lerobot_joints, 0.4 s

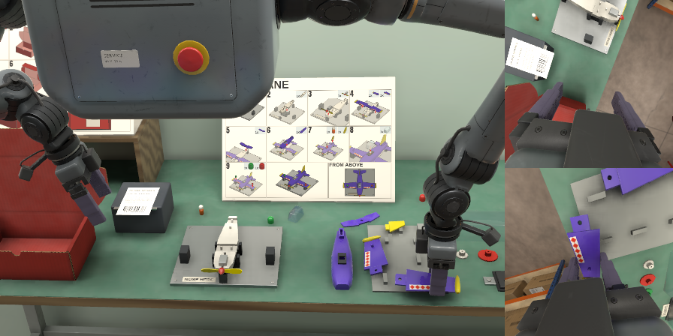R joints 37 78 -114 105 -11 -25 15, 158 -446 840, 6 -1 -100, 99 -9 6, 42. L joints -28 50 -8 132 -70 -36 30, 207 224 983, 6 -34 -94, -99 -17 0, 94. Torso joints 627. Base. Camera -936 -235 1737, 86 11 -50, 9 -99 -5
{"right_j1.pos": 37.4, "right_j2.pos": 77.8, "right_j3.pos": -114.1, "right_j4.pos": 104.7, "right_j5.pos": -11.3, "right_j6.pos": -25.0, "right_j7.pos": 15.1, "right_grip.pos": 44, "left_j1.pos": -27.5, "left_j2.pos": 49.8, "left_j3.pos": -7.7, "left_j4.pos": 131.5, "left_j5.pos": -70.4, "left_j6.pos": -36.2, "left_j7.pos": 30.4, "left_grip.pos": 100, "t1.pos": 626.7, "forward.pos": 0.0, "left.pos": 0.0, "turn_left.pos": 0.0}

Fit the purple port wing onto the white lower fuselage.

{"right_j1.pos": 41.2, "right_j2.pos": 76.0, "right_j3.pos": -109.7, "right_j4.pos": 113.6, "right_j5.pos": -25.6, "right_j6.pos": -32.6, "right_j7.pos": 23.4, "right_grip.pos": 28, "left_j1.pos": -27.5, "left_j2.pos": 49.8, "left_j3.pos": -7.7, "left_j4.pos": 131.5, "left_j5.pos": -70.4, "left_j6.pos": -36.2, "left_j7.pos": 30.5, "left_grip.pos": 100, "t1.pos": 626.5, "forward.pos": 0.0, "left.pos": 0.0, "turn_left.pos": 0.0}
